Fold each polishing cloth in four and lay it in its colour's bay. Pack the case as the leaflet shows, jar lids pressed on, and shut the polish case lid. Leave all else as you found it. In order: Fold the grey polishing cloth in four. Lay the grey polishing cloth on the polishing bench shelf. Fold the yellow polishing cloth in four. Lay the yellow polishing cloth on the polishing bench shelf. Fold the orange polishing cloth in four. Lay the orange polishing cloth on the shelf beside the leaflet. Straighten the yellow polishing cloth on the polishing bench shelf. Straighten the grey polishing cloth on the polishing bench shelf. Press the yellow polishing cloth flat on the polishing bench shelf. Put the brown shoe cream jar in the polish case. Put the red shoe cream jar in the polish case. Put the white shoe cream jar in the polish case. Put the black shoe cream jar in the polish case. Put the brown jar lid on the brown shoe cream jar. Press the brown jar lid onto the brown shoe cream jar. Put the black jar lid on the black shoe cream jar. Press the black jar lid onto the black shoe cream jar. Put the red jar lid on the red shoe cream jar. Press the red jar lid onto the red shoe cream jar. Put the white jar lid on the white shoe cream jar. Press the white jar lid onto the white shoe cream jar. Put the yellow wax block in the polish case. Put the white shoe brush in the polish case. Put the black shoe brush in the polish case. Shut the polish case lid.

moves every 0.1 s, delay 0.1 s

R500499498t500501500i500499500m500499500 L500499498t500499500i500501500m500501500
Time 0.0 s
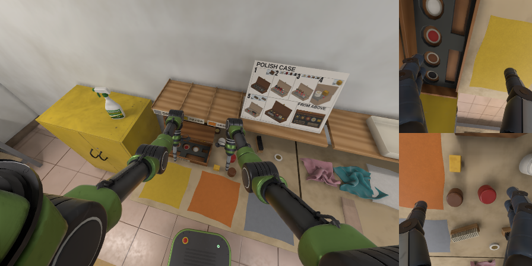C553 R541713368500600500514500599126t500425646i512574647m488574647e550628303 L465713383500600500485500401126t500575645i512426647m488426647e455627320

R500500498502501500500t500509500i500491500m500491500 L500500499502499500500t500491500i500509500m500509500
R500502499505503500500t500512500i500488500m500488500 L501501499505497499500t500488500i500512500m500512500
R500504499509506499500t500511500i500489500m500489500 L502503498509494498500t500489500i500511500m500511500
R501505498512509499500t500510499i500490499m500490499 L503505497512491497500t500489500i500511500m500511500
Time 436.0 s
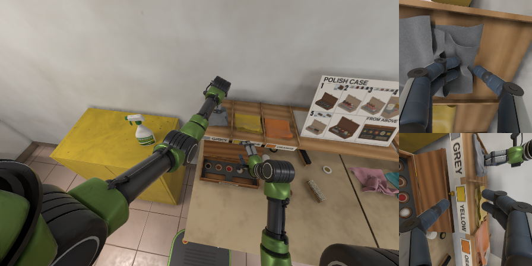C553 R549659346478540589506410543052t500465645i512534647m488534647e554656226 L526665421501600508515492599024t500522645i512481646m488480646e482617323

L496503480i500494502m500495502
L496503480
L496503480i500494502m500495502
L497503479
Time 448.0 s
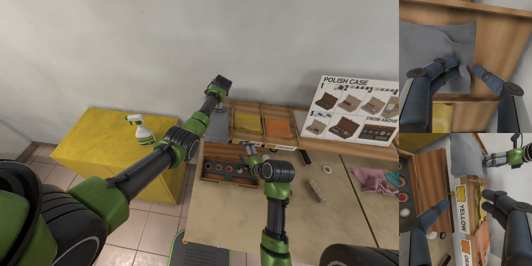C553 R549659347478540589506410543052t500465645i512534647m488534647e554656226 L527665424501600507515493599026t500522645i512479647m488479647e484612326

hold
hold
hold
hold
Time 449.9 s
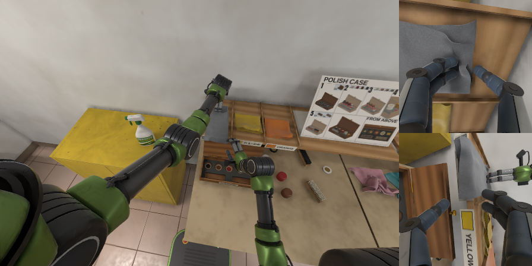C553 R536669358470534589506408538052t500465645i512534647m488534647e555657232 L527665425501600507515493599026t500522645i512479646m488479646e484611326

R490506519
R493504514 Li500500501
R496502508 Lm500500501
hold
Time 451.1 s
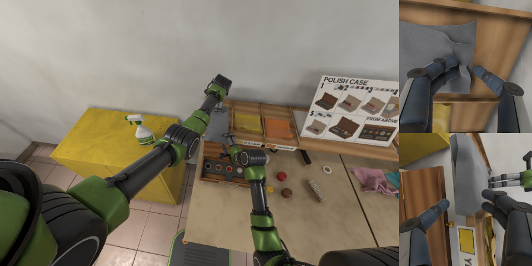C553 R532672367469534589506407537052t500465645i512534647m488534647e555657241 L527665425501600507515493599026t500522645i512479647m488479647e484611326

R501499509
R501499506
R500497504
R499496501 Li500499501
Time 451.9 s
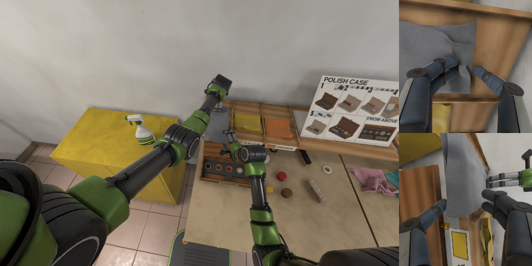C553 R533670371469534589506407537053t500464645i512534647m488534647e555657244 L527665424501600507515493599026t500522645i512479647m488479647e484611326

R500490499
R500491499
R500490499t500502500
R499490499t500504500
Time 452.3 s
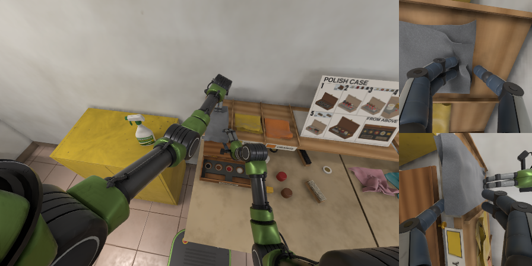C553 R533667371469534589506407537055t500462645i512534647m488534647e555657245 L527665424501600507515493599026t500522645i512479647m488479647e484611326

R499491498 Li500499500
R499491498t500503500
R499493498
R499495498t500502500 Lm500499500
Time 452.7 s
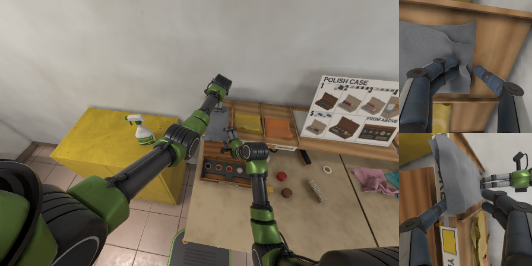C553 R533664370469534589506407537052t500465646i512534647m488534647e555657246 L527665425501600507515493599026t500522645i512479647m488479647e484611326

Rt500499500
R499498499
hold
R499499499
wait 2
R499499498
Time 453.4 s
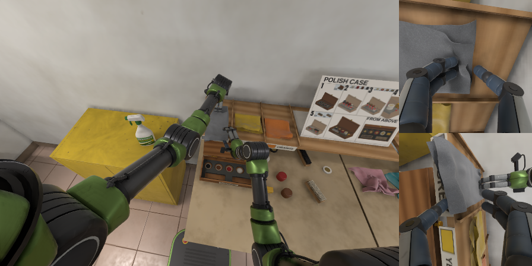C553 R533663370469534589506407537052t500465646i512534647m488534647e555657246 L527665424501600507515493599026t500522645i512479646m488479646e484611326

R499499497
R499499496
R498499495
R498499495
R498500495
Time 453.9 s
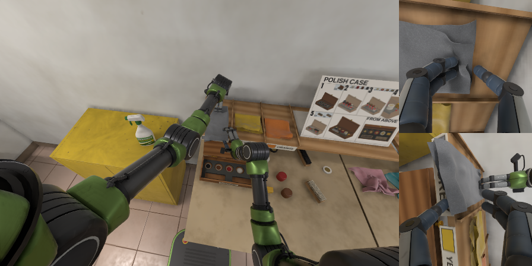C553 R533663369469534589506407537052t500465646i512534647m488534647e555657245 L527665424501600507515493599026t500522645i512479646m488479646e484611326

R499500495
Li500499501m500499501
hold
R500499501
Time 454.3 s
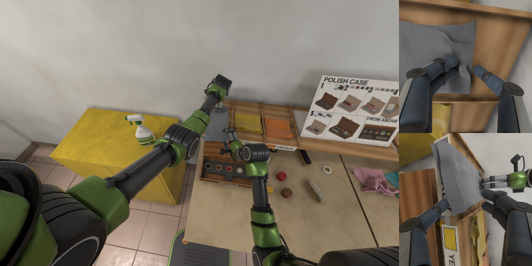C553 R532663368469534589506407537052t500465646i512534647m488534647e555657243 L527665424501600507515493599026t500522645i512479646m488479646e484611326

R500500503
R500500505
R500501505
R500501505
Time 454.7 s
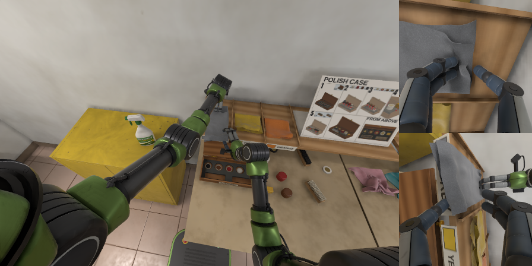C553 R532663369469534589506407537052t500465646i512534647m488534647e555657244 L527665425501600507515493599026t500522645i512479647m488479647e484611326

R500501504
hold
hold
hold
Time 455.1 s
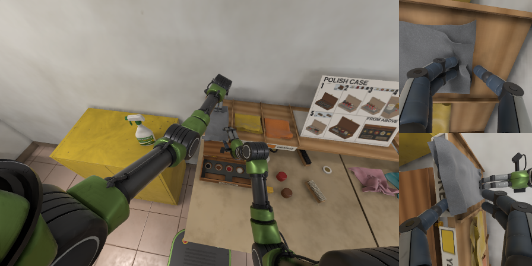C553 R533663370469534589506407537052t500465646i512534647m488534647e555657246 L527665424501600507515493599026t500522645i512479647m488479647e484611326

Li500499500
hold
R499499500
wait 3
R499500498
R499501496 L499502499
R499503494
R500505494
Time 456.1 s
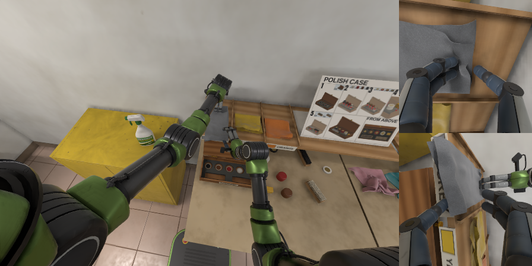C553 R533663370469534589506407537053t500464646i512534647m488534647e555657246 L527665425501600507515493599026t500522645i512479647m488479647e484611326

R499507494 L499502500
R499508495
R499509497 L499503500m500501500
R499508499 L499503500
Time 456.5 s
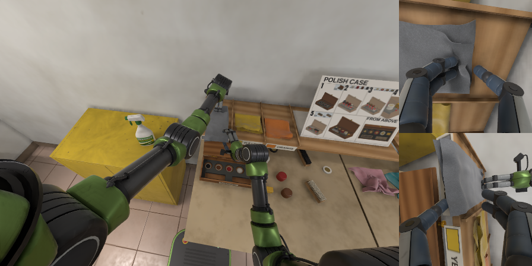C553 R533666368469534589506407537053t500464646i512534647m488534647e555657243 L527665425501600507515493599027t500522645i512478647m488478647e484610327

R500508501
R500508503 L500502500
R501507505 L500502501i500501500
R501506507
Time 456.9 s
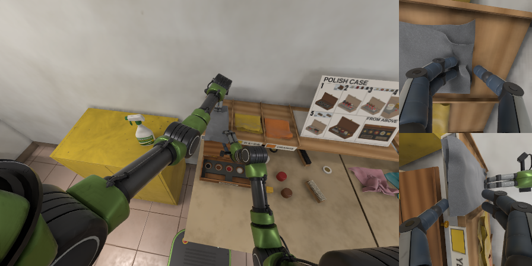C553 R533668369469534589505407537053t500464646i512534647m488534647e555657243 L527665425501600507515493599026t500522645i512478646m488479647e484609327

R500504507
R500504505 L499502500
hold
Lm500499500
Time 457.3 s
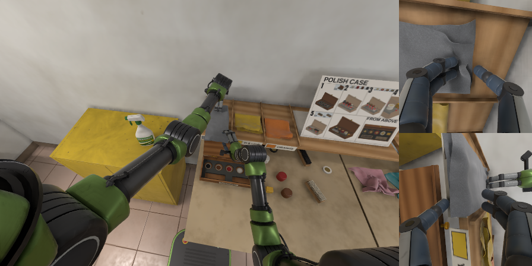C553 R533670371469534589506407537053t500464646i512534647m488534647e555657244 L528665426501600507515493599026t500522645i512479646m488479646e485608328

Li500500501
hold
hold
R499499501 L499503500m500500501
R499498501 L499503502
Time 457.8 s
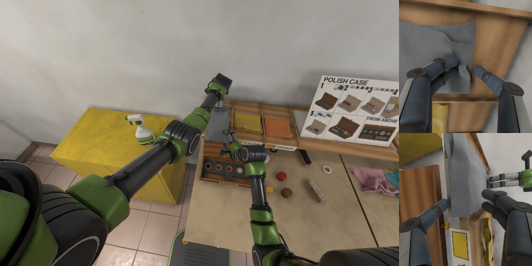C553 R533670371469534589506407537053t500464645i512534647m488534647e555657245 L528665426501600507515493599026t500522645i512479647m488479646e485608328

R499497501 L499502503
R500496501 L499502504
hold
hold
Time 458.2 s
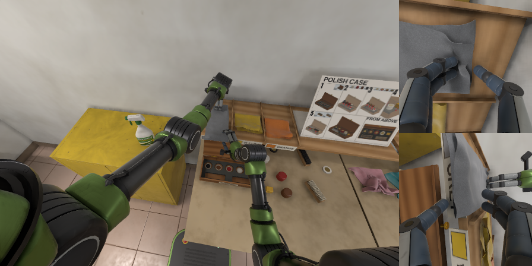C553 R533670371469534589506407538054t500463646i512534647m488534647e555657245 L528665428501600507515493599026t500522645i512479647m488479647e485605329

Rt500502500 Lm500501500
Rt500503500
hold
Rt500504500 Li500500499m500500499
hold
R500499499t500504500
R502498498t500505500
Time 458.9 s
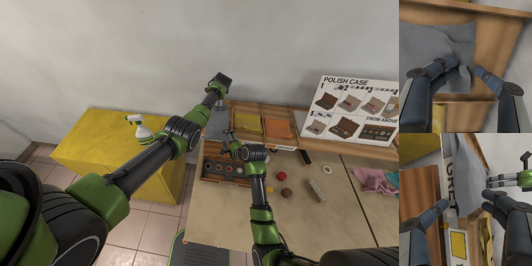C553 R533670371469534589506408538054t500463646i512534647m488534647e555657245 L528665428501600507515493599026t500522645i512479646m488479646e485604330

R503497498t500505499 Li500500501
R504496498 L499501498m500500501
R504495498
R504494498
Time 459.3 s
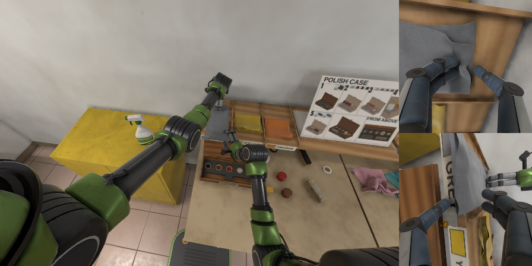C553 R534669370469534589506407538051t500466645i512534647m488534647e555657244 L528665428501600507515493599026t500522645i512479646m488479646e485604329

R504494499t500502500
R503494499
R501494500
R500494500 Li500499501
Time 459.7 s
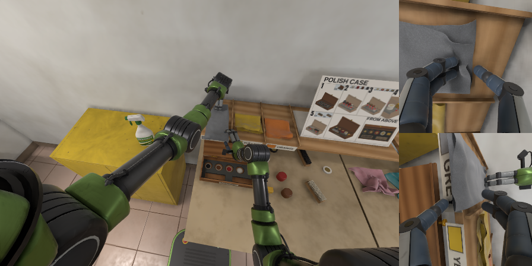C553 R535668370469534589506407537054t500463646i512534647m488534647e555657244 L528665428501600507515493599026t500522645i512479646m488479646e485604329

R500493501 Lm500499501
R499492501
R499492501
R499492501t500504500
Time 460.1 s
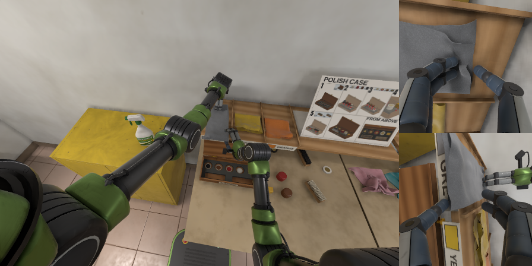C553 R535666370469534589506408538053t500464645i512534647m488534647e555657245 L528665428501600507515493599026t500522645i512479647m488479647e485604330

R500491501
R500491501
R500492501
hold
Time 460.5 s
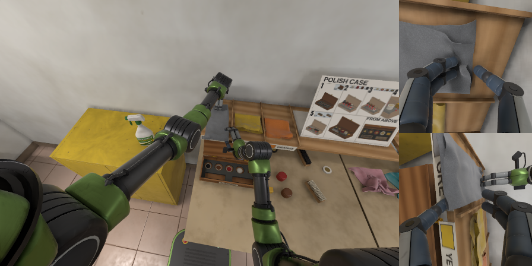C553 R535663370469534589506408538053t500464646i512534647m488534647e555657246 L528665428501600507515493599026t500522645i512479647m488479647e485604330

hold
hold
Li500498500m500498500
Rt500505499
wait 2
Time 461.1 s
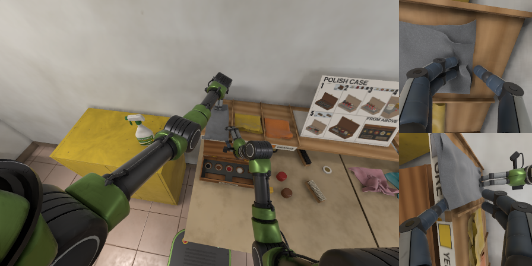C553 R535662370469534589506408538053t500464645i512534647m488534647e555657246 L528665428501600507515493599026t500522645i512479646m488479646e485604330

R499497501
R500496500
R500494500
R500495499
R500496500t500503500
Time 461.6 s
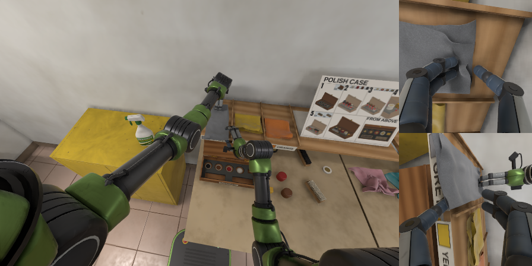C553 R536661370469534589506408538052t500465645i512534647m488534647e555657246 L528665428501600507515493599026t500522645i512479646m488479646e485604330

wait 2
Rt500502500 Lm500499501
R499499500
Li500499501
Rt500505500i500496500m500496500
R499500499i500495500m500495500
R499501499i500495500m500495500
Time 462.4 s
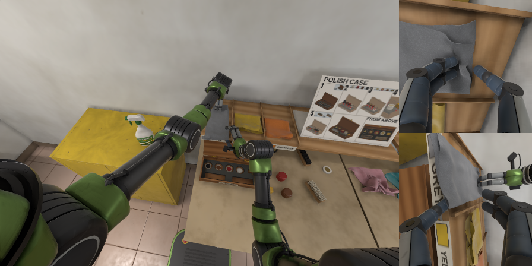C553 R536661370469534589506407538051t500466645i512534647m488534647e555657247 L528665428501600507515493599026t500522645i512479647m488479647e485604329

R499503498t500505500i500495500m500495500
R499505498t500505500i500495500m500495500
R499506497t500505500i500495500m500495500
R499506497t500505500i500495500m500495500
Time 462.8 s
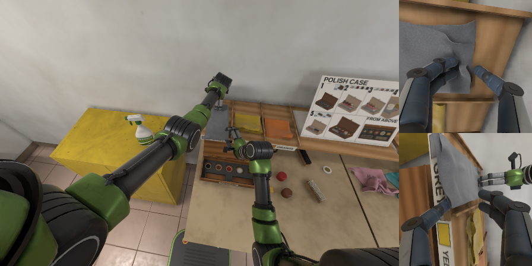C553 R536661369469534589506407537041t500470646i512528647m488528647e555657246 L528665428501600507515493599026t500522645i512479647m488479647e485604330

R499506497t500505500i500495500m500495500
R499506496t500505500i500495500m500495500
R499507496t500505500i500495500m500495500
R499507496t500505500i500495500m500495500
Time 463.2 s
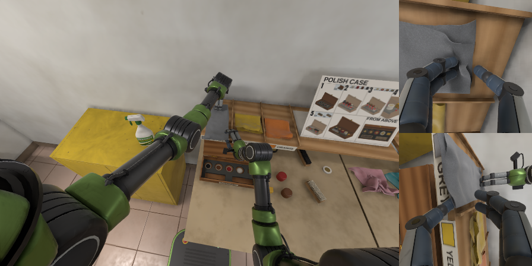C553 R535663369469534589506407537029t500476645i512522647m488522647e555657244 L528665428501600507515493599026t500522645i512479647m488479647e485604330

R499505497t500505500i500495500m500495500
R499504497t500505500i500495500m500495500
Rt500505500i500494500m500495500
Rt500505500i500494500m500495500
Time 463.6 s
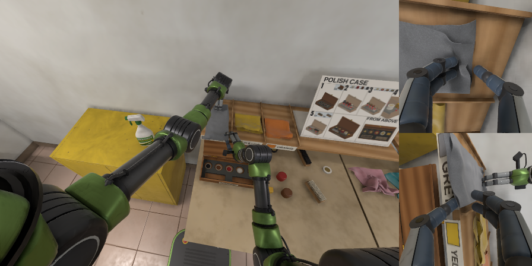C553 R535665368469534589506407537018t500482645i512517647m488517647e555657242 L528665428501600507515493599026t500522645i512479647m488479647e485604329

Rt500505500i500494500m500495500
Rt500505500i500494500m500495500
Rt500505500i500494500m500495500
Rt500505500i500494500m500495500
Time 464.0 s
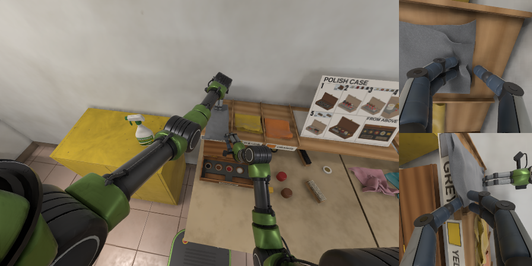C553 R535666367469534589506407537006t500487646i512510647m488511647e555657242 L528665428501600507515493599026t500522645i512479647m488479647e485604329

Rt500506500i500494500m500495500
Rt500506500i500494500m500494500
Rt500507499i500495499m500494499 Li500498500
Rt500508499m500494500
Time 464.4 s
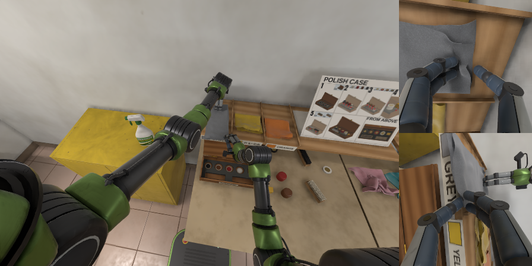C553 R535666367469534589506407537000t500490647i512505647m488507647e555657242 L528665428501600507515493599026t500522645i512479647m488479647e485604330

Rt500505498m500497499
Rt500509496i500493497m500495497
Rt500513494i500490496m500491496
R499499501t500515493i500488495m500490495 L499502497
R499498499 L499502496i500499500m500498500
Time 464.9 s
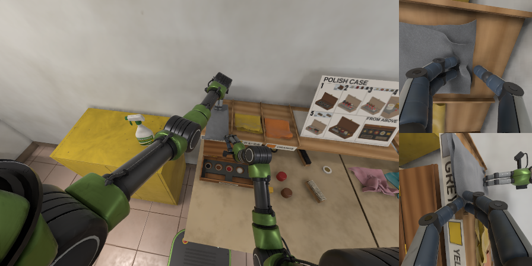C553 R535666367469534589505408538000t500490647i512503648m488504647e555657242 L528665428501600507515493599026t500522645i512478646m488479647e485604330

R499498497 L499502493
R498499495 L498502491
R498500493 L498501489i500499501
R498499491t500512495i500492496m500493497 L498501488m500497501
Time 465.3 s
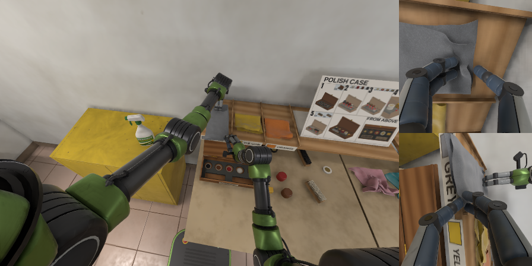C553 R535666366469534589506407537000t500491647i512503648m488504647e555657241 L528665427501600507515493599025t500522645i512479646m488480646e485607328

R498499490t500509496i500494497m500495498 L498501487
R498499490 L497501487
R498500491 L497501488m500497501
R498500491 L497501489i500497501
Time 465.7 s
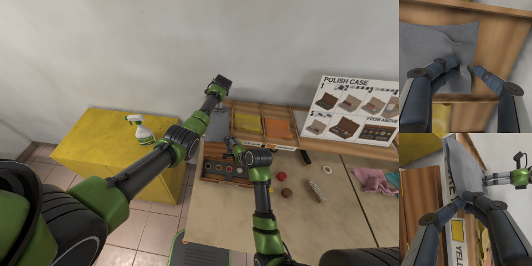C553 R535666364469534589506407537000t500491647i512503648m488504647e555657238 L527665424501600508515492599026t500522645i512480646m488479646e484612325

R498500491 L497501489
R497499491 L498501489
R497499491 L498501488i500497501m500498501
R498499491 L498501488
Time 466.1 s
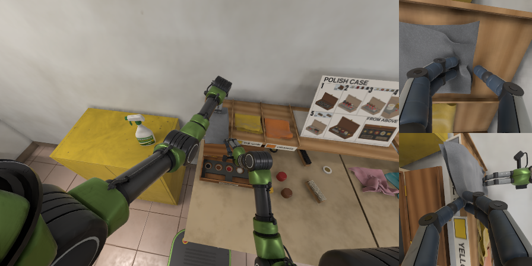C553 R534666361469534589506407537000t500491647i512503648m488504647e555657236 L527665421501600508515492599026t500522645i512479646m488479646e483616323

R499499491 L498501489
R499499493 L498501491m500498501
R499499495 L498502493
hold
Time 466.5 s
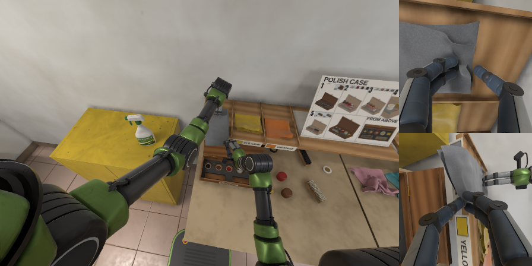C553 R534666359469534589506407537000t500491647i512503648m488504647e556657233 L526665418501600508515492599026t500522645i512479647m488478647e482619321

R499500498 Lm500498501
hold
hold
L499498497
L499495497
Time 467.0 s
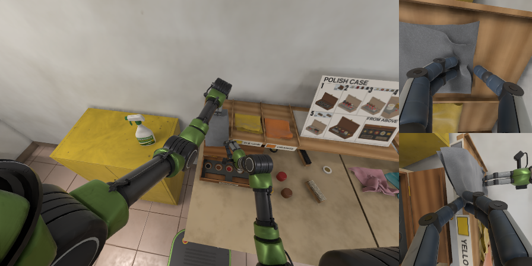C553 R534666358469534589506407537000t500491647i512503648m488504647e556657233 L526665418501600508515492599026t500522645i512479647m488479647e482620320

L499490497
L499485498i500501500m500499500
L498483498m500501499
L498483498i500502499m500502499
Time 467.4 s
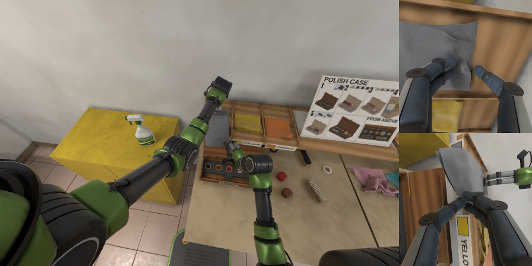C553 R534666358469534589506407537000t500491647i512503648m488504647e556657233 L526662417501600507515493599028t500522645i512477647m488477647e482620320

L499485499
L499488499
hold
hold
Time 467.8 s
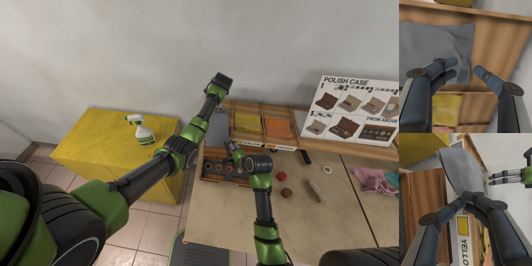C553 R534666358469534589506407537000t500491647i512503648m488504647e556657233 L526658417501600507515493599026t500522645i512479646m488478647e482619320

hold
hold
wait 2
L498496497501496498500t500509500i500491500m500492500
L497494496503491497500t500513500i500487500m500487500
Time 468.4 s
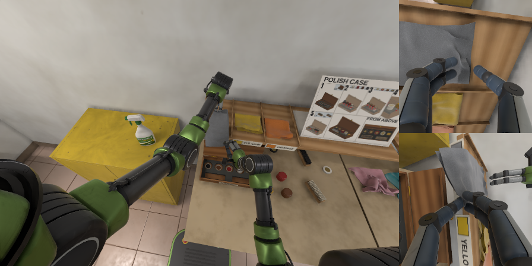C553 R534666358469534589506407537000t500491647i512503648m488504647e556657233 L526657417501600507515493599026t500522645i512479646m488478647e482619321

L495492494506486495500t500512500i500488500
L494490493508482493500
L493489492508480492500
L492488491509479492500
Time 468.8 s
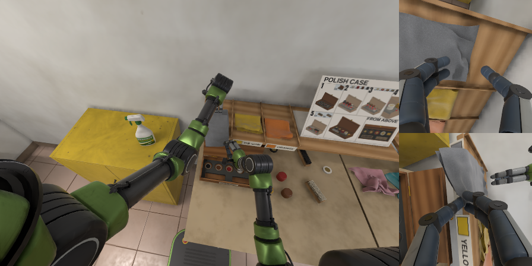C553 R534666358469534589506407537000t500491647i512503648m488504647e556657233 L525655416505599514499486599051t500535645i512467646m488466647e481623318

L492488491509478492500
L493487491509478492500
L493487491508478492500
L492487492509478492500
